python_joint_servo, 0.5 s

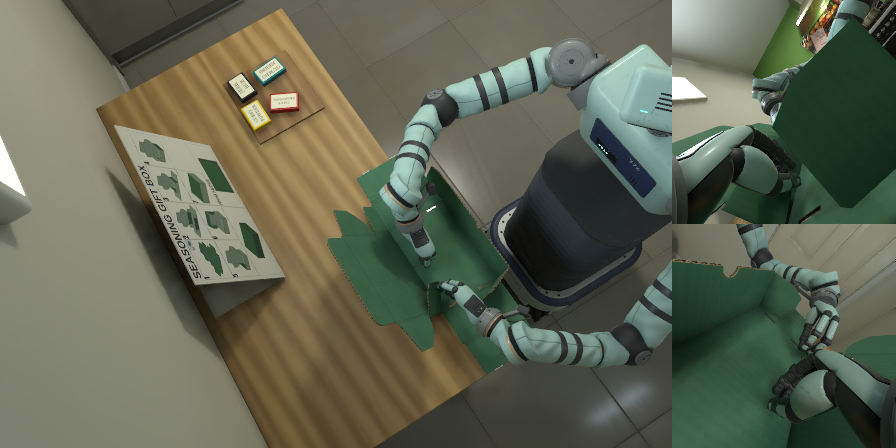R joints 79 39 -38 76 120 -98 -10, 597 -73 895, -1 0 -100, 9 100 0, 5, tips 13 30 104, 17 47 105, 3 48 105. L joints 57 31 -17 88 109 -67 -28, 603 32 912, 22 -57 -79, -18 77 -61, 5, tips 13 -30 105, 18 -48 105, 3 -48 105. Torso joints 151. Base. Camera 869 200 2190, -10 -33 -94, -86 51 -9
right.servo_j([1.373, 0.673, -0.661, 1.319, 2.089, -1.706, -0.171])
right.gripper.move(0.005)
right.move_thumb(0.013, 0.030, 0.104)
right.move_index(0.017, 0.047, 0.105)
right.move_middle(0.003, 0.048, 0.105)
left.servo_j([0.988, 0.538, -0.301, 1.540, 1.903, -1.172, -0.488])
left.gripper.move(0.005)
left.move_thumb(0.013, -0.030, 0.105)
left.move_index(0.018, -0.048, 0.105)
left.move_middle(0.003, -0.048, 0.105)
torso.move(0.151)
base.move(0.000, 0.000, 0.000)

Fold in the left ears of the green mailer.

right.servo_j([1.347, 0.664, -0.657, 1.315, 2.067, -1.684, -0.195])
right.gripper.move(0.002)
right.move_thumb(0.014, 0.033, 0.104)
right.move_index(0.018, 0.047, 0.105)
left.servo_j([0.900, 0.731, -0.225, 1.625, 2.108, -1.298, -0.429])
left.gripper.move(0.006)
left.move_index(0.017, -0.047, 0.106)
left.move_middle(0.004, -0.049, 0.106)
torso.move(0.150)
